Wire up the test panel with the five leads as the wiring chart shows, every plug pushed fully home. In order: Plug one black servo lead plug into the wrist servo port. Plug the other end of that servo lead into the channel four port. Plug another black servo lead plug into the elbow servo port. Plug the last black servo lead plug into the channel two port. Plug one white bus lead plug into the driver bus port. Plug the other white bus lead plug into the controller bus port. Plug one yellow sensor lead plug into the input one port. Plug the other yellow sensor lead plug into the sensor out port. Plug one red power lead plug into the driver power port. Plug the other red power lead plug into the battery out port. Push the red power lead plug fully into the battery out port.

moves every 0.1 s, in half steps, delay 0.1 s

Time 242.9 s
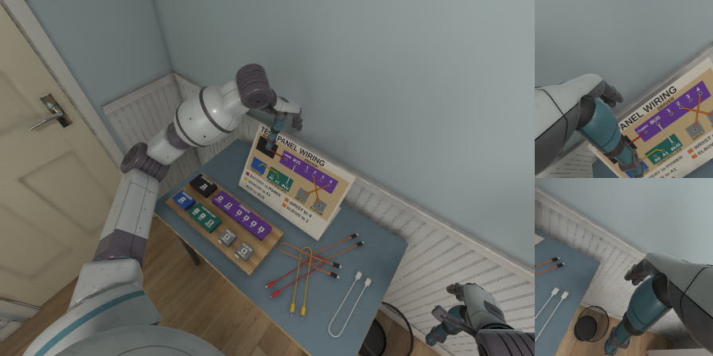C552 R612664273500600499571501570119t521486652i530630654m506630655e611670159 L520646407500600500428500430119t522514652i530370654m506370654e407656380

hold
R500496500 L500496500
R500488500e499484496 L500488500e509500499
R500478500e498472493 L500478500e513498498
R499468497e496462492 L499468497e512488495
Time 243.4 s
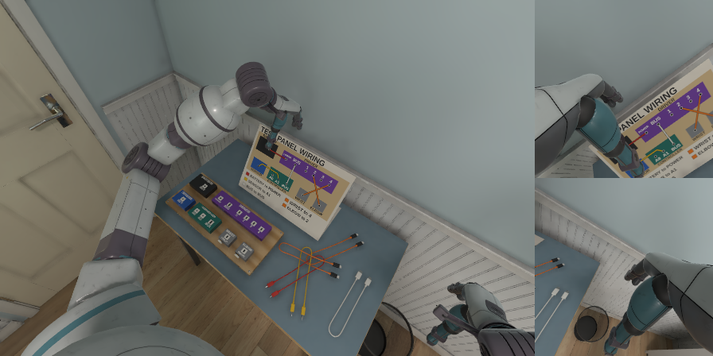C552 R612662273500600499572501570119t521486652i530630654m506630655e611668159 L520644407500600500428500430119t522514652i530370654m506370654e408656380

R499462497e496456492 L498462499e512478495
R500454500e497450495 L500454500e512470495
R500448500e498450499 L500448500500500500500e516468496
R500446500e498450499 L500446500e516464496
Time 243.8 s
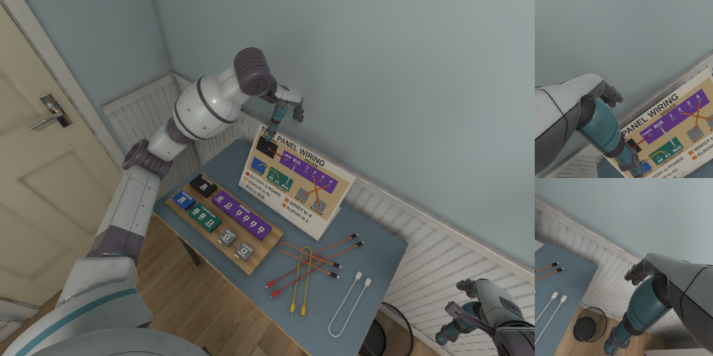C552 R611653273500600499572501570119t521486652i530630654m506630655e610659158 L519634407500600500428500430119t522514652i530370654m506370654e411652379

R500450500501500498500e497450497 L500450500e512464495
R500456500e497454495 L500456500e508464496
R500462500e497458495 L500460500e505466497
R500464500e497462497 L500464500e505470497
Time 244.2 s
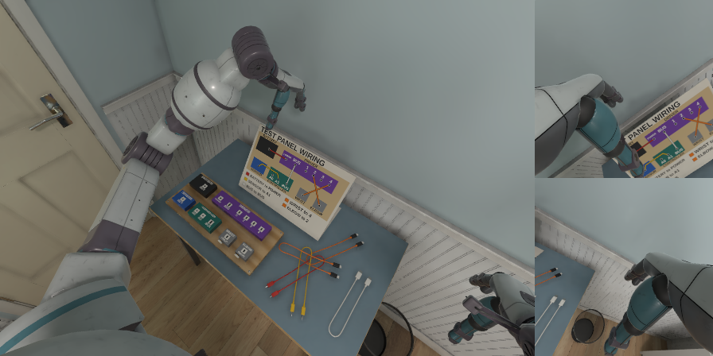C552 R611642273501600499571500570119t521486652i530630654m506630655e610648158 L519624407500600500428500430119t522514652i530370654m506370654e414644379

R500462500e497462497 L500464500e504470495
R500458500e497458497 L501458498e504464495
R500456500e497454497 L501454498503500499500e506462495
R500458500e495456496 L500456500e504464495
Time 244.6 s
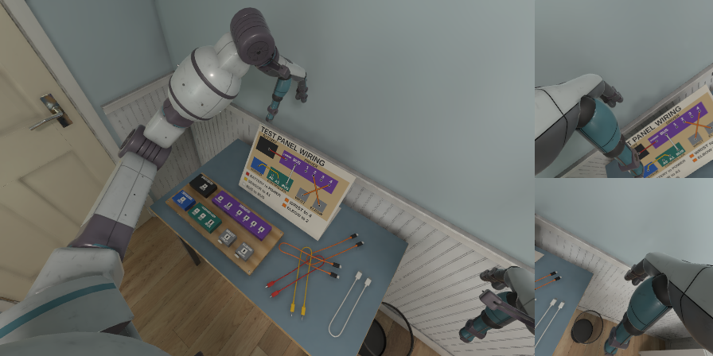C552 R611634273501600499571500570119t521486652i530630654m506630655e609639157 L519615407500600500428500430119t522514652i530370654m506370654e415636378

R500456500502500501500e495454494 L500458500e504460495
R500458500e495454494 L500458500e504460495
R498458499e495456496 L498458499e504462495
R500456500e495454496 L498456499e504460493
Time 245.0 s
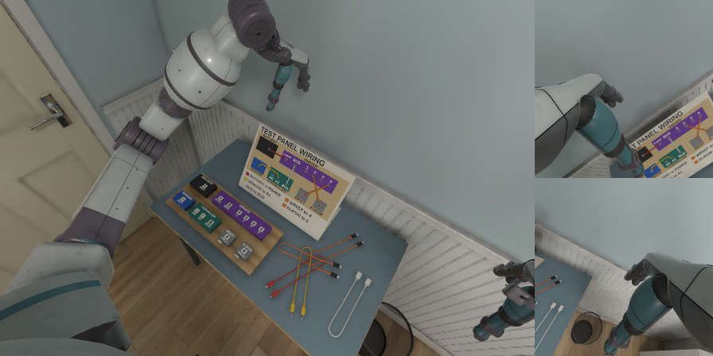C552 R611624273500600500572500570119t521486652i530630654m506630655e608629157 L519605407501600501428501430119t522514652i530370654m506370654e416628377

R500456500e494450494 L500456500e502458492
R500456500e494448494 L500456500e502458492
R500458500e492452493 L500458500e502460492
R500460500e492452491 L500460500e501460490
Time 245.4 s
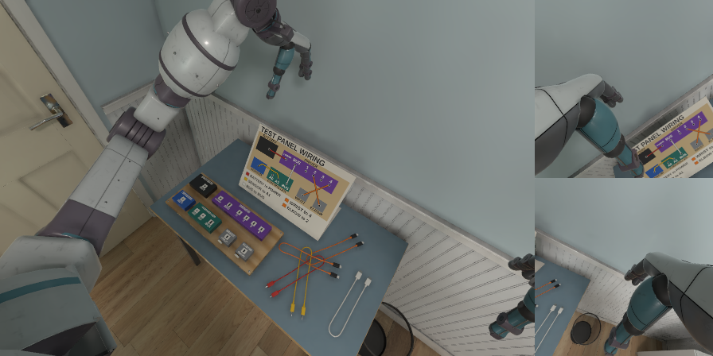C552 R611614273500600500572500570119t521486652i530630654m506630655e607618156 L519595407501600501428501430119t522514652i530370654m506370654e417619375

R500462500e490452491 L500462500e499460489
R500460500e490452491 L500462500e500460487
R500464500e488452490 L500464500e502462486
R500474500e487454488 L502474501e499466483
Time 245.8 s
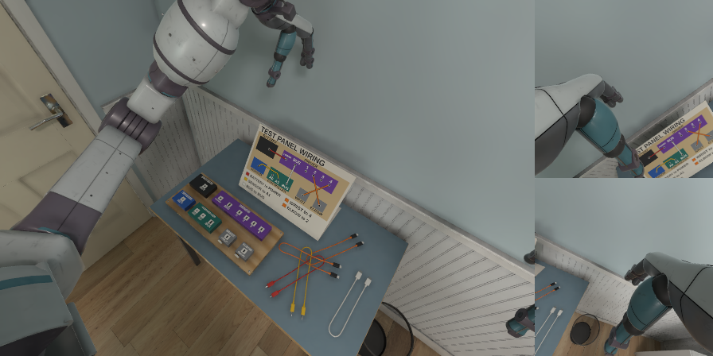C552 R611605273500600500572500570119t521486652i530630654m506630655e605607154 L519587407501600501428501430119t522514652i530370654m506370654e417610373

R500486500e485462487 L502488501499500502500e497474482
R502496501498500499500e490478493 L501498503e502490488
R502506501497500501500e498494499 L503508503e506504495
R501506503
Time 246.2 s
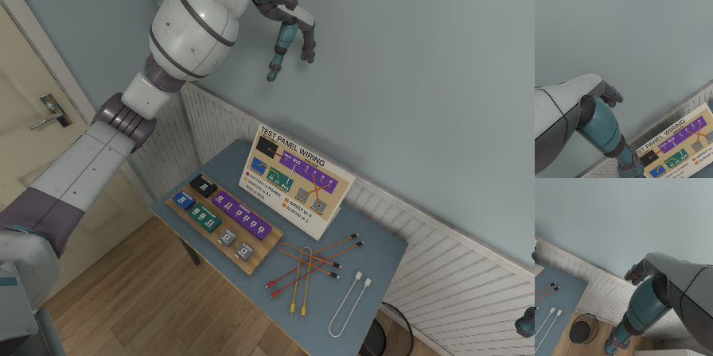C552 R611603273500600499572501570119t521486652i530630654m506630655e602599152 L519585407500600500428500430119t522514652i530370654m506370654e417604369

L502496501500500500500
hold
L497494497
B500500502
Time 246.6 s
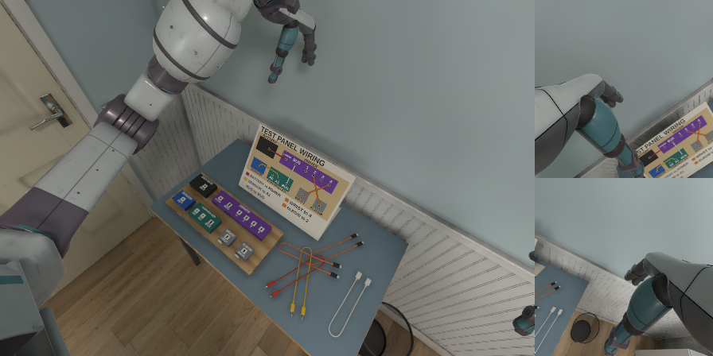C552 R612604273500600499571501570119t521486652i530630654m506630655e602599152 L520586408499600500428499430119t522514652i530370654m506370654e417605369

B500498509
B500495521
B501492535
B501490547
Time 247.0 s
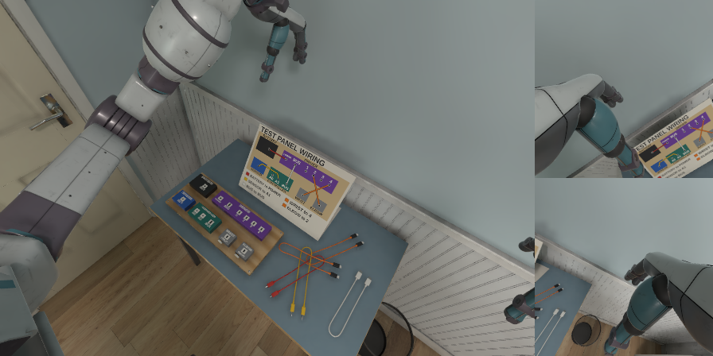C552 R610604280500600499568501573119t521486652i530630654m506630655e604599156 L512585410499600500431499427119t522514652i530370654m506370654e413605368

B502488557
B502487564
B502485570
B502484573
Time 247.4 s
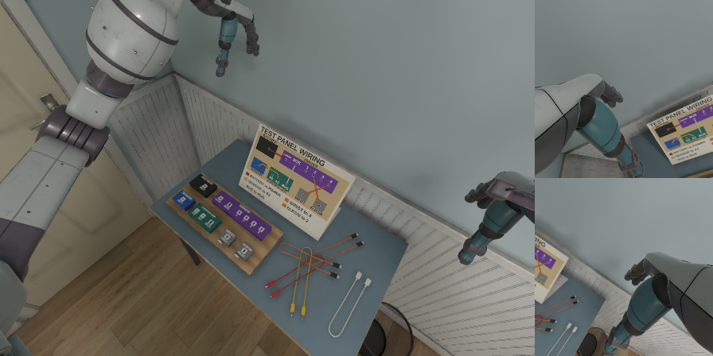C552 R598604305500600499554501584119t521486652i530630654m506630655e615599181 L479585416500600500446500416119t522514652i530370654m506370654e391605358

B502484574
B502485572
B502486568
B502487561
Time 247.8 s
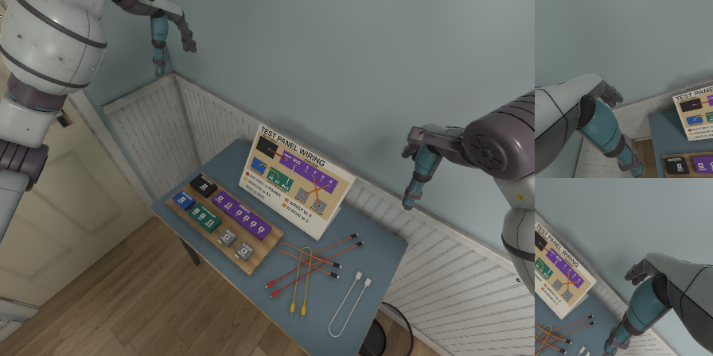C552 R578604333500600499534501594119t521486652i530630654m506630655e622599216 L437585415500600500466500406119t522514652i530370654m506370654e364605339

B502489552
B501492541
B500494528
B500497514
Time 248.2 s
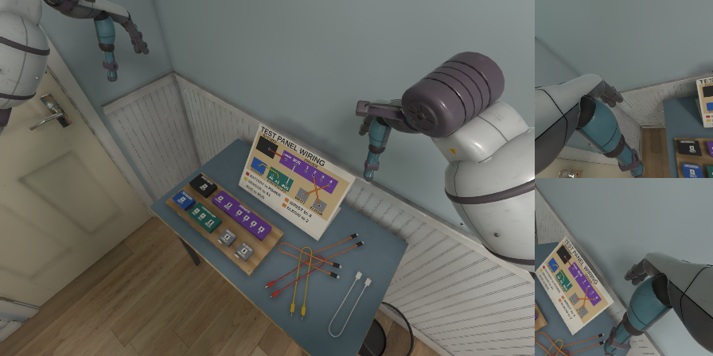C552 R561604350501600499520501598119t521486652i530630654m506630655e621599243 L410585409500600500480500402119t522514652i530370654m506370654e347605322

hold
hold
hold
hold
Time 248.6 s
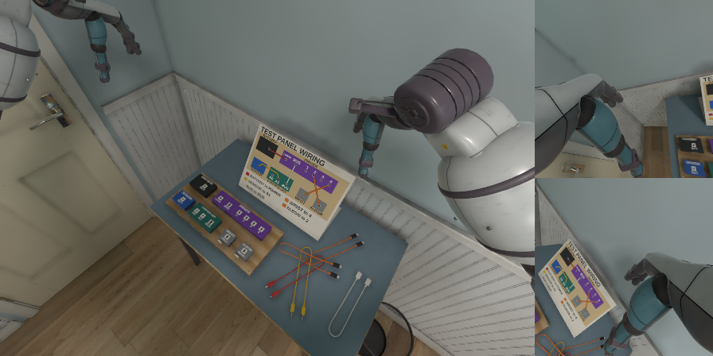C552 R560604351501600499519501598119t521486652i530630654m506630655e621599246 L408585408500600500481500402119t522514652i530370654m506370654e345605319

hold
hold
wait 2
L501500498501504503500e491494495
L500500494503510505500e482488490
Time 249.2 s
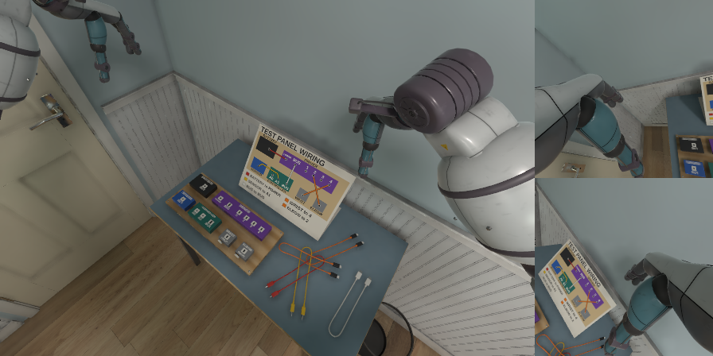C552 R560604351501600499519501598119t521486652i530630654m506630655e621599246 L407585408500600500481500402119t522514652i530370654m506370654e345605319

L500500487505512506500e473482485
L498502485506516508500e464478481
L498504480505520510500e460474475
L495510475503524509500e453470469
